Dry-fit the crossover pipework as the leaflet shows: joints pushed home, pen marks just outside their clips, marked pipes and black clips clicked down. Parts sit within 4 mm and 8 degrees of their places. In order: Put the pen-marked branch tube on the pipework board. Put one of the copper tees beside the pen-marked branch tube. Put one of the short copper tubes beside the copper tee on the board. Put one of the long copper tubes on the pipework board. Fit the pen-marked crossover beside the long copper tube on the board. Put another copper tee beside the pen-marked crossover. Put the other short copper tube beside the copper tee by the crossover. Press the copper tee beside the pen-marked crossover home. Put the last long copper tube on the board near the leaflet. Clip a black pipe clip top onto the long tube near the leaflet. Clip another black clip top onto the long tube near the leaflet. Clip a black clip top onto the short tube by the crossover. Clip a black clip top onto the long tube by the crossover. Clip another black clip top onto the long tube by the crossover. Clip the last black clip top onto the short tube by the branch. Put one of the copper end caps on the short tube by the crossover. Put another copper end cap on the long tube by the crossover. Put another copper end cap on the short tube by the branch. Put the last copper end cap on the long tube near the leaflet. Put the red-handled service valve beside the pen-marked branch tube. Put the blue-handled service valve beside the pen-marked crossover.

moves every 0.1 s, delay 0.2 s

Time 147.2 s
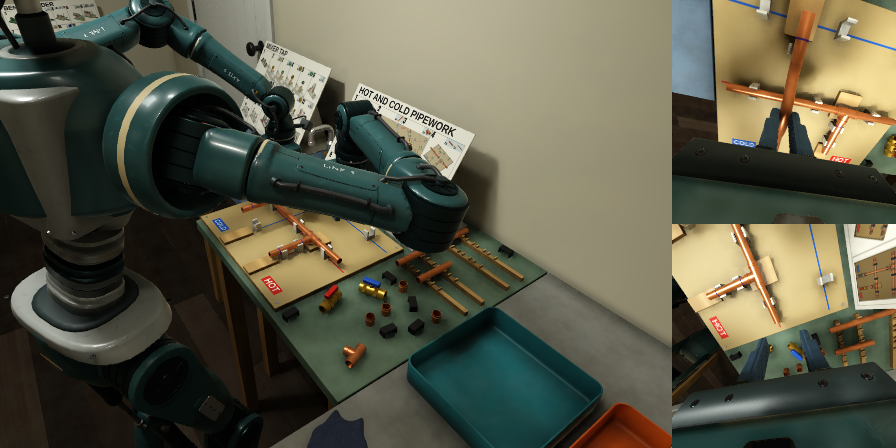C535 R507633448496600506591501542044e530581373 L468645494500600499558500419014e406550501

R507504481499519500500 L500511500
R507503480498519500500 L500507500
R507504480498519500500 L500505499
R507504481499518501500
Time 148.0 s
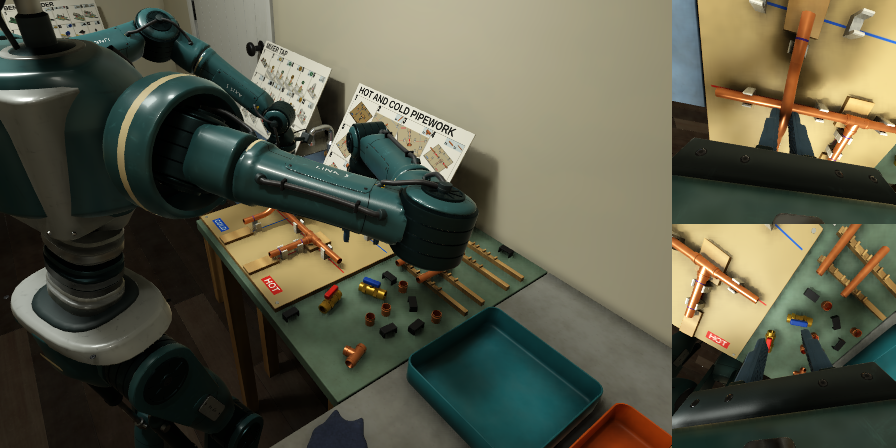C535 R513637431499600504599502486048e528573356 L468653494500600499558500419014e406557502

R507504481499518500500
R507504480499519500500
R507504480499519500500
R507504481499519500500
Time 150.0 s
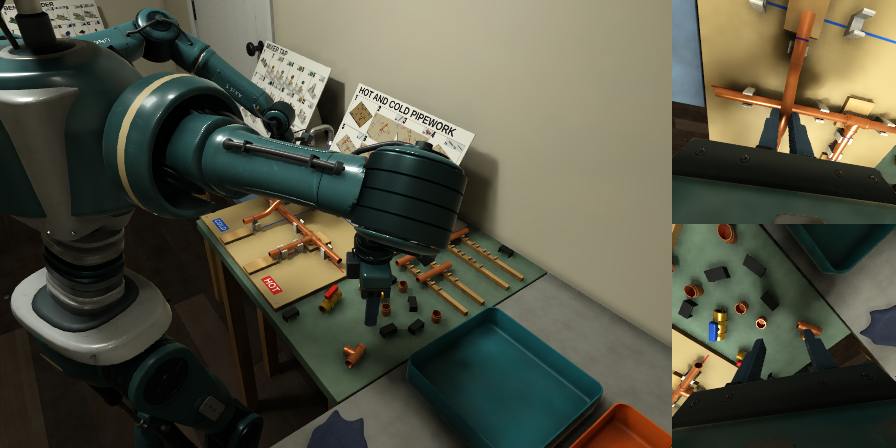C535 R515650397498600500499500400054e516552335 L468653494500600499558499419014e406557502

R494508488500519501500
R494508488500518501500
R494508489500517501500
R495507490500515500500
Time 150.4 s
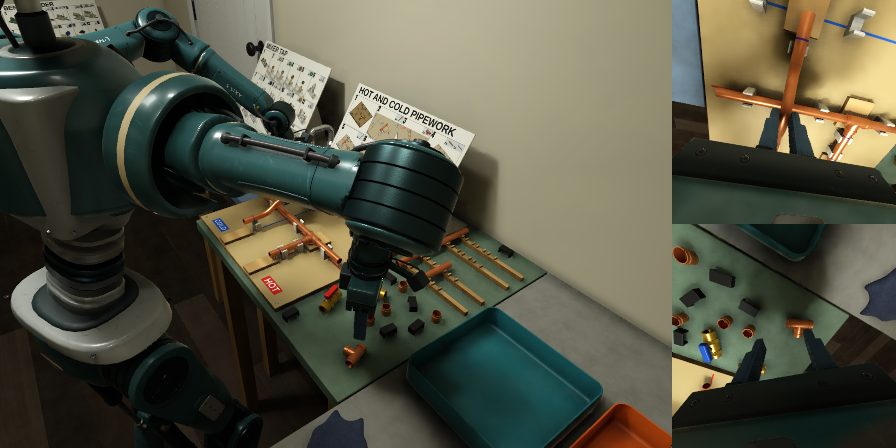C535 R513654392497600501471500404054e514550333 L468653494500600499558499419014e406556502

R496506492500513500500
R497503495500509500500
R498502496500505500500
R499501498500502500500
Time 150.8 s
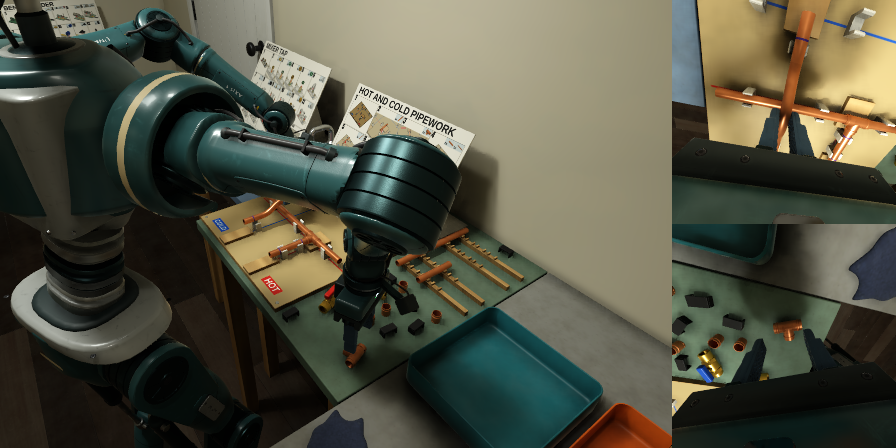C535 R510657387497600502450500414054e514549333 L468653494500600499558499419014e407557501

hold
hold
L500501500
L500502500
L500503500
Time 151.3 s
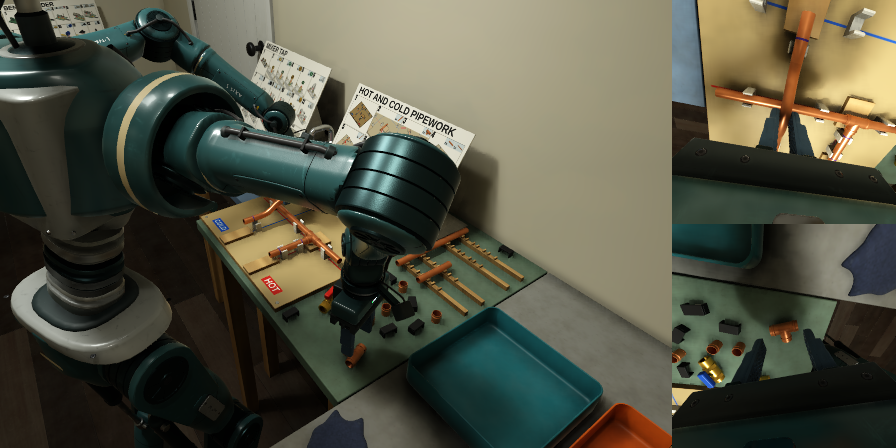C535 R510657386497600502446500416054e513549332 L468653494500600499558500419014e407556501

L500504501e498507502
L500504501e497508503
L500503500e497508503
L500503500e498507502
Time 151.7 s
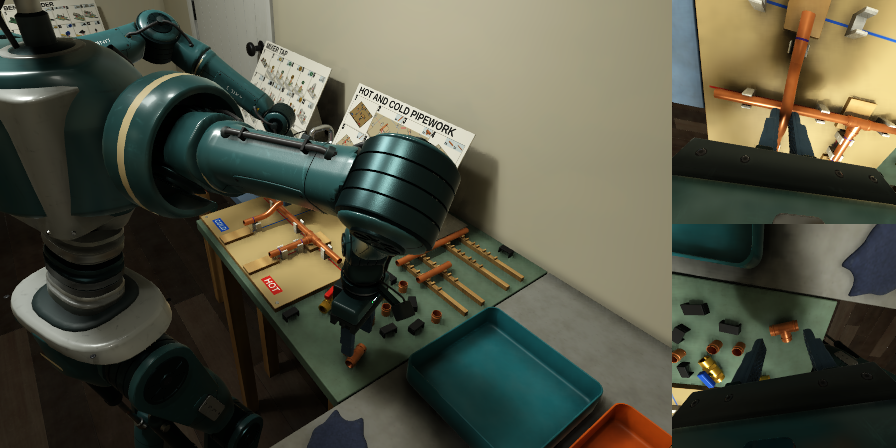C535 R510657386497600502446500416054e513549332 L468654494500600499558500419014e406558502

L500504500e498504501
L500503500
L499504500501501500500
hold
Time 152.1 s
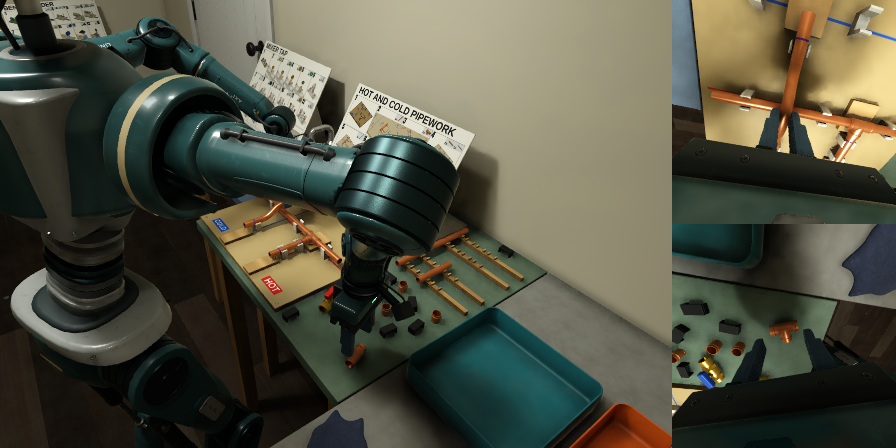C535 R510657386497600502446500416054e513549332 L468656494500600499558499419014e405561503

L500502500500500500500
L500503500
L500503500
L500504500
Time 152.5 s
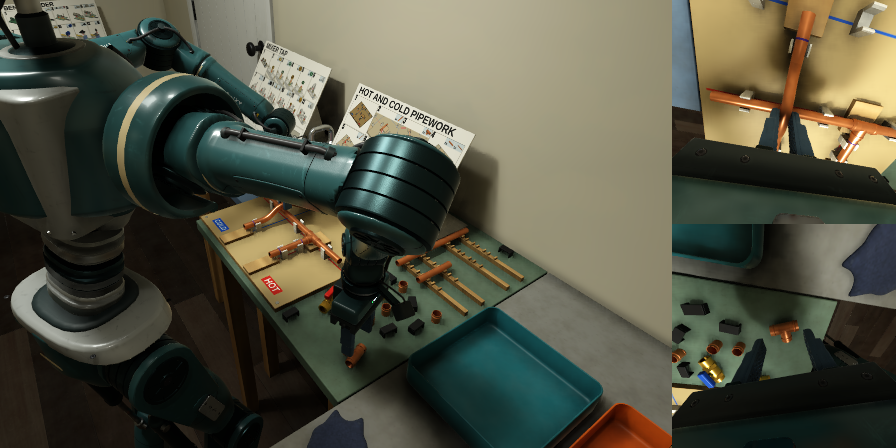C535 R510657386497600502446500416054e513549332 L468657494500600500558500418014e406561502

L500505500
hold
hold
L499506500
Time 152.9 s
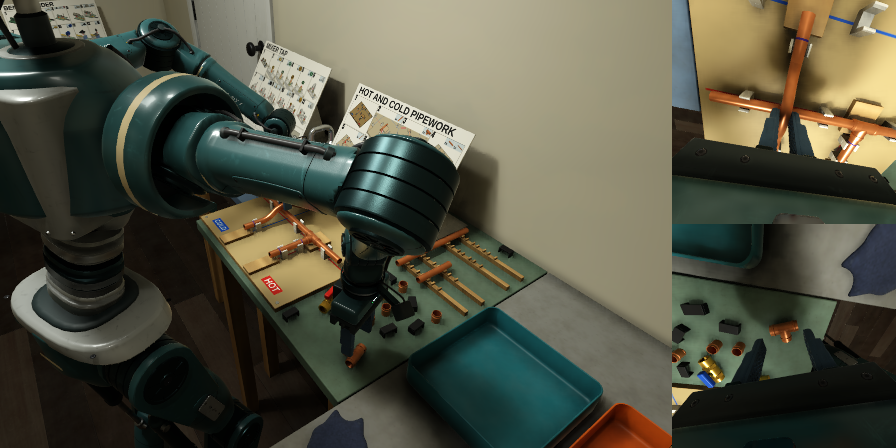C535 R510657386497600502446500416054e513549332 L468657494500600500558500418014e406562502

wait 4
L500505500
hold
L500503500
L500502500
L500501500
L500499500
hold
hold
L500498500
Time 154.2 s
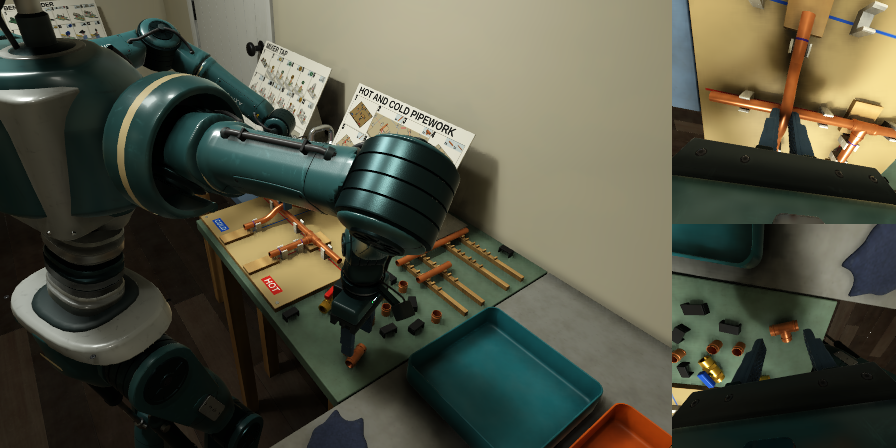C535 R510657386497600502446500416054e513549332 L468657494500600500558500418014e406562502

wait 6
L500497500
hold
L500496500
hold
hold
L500497500
L500497500500500500516
hold
hold
hold
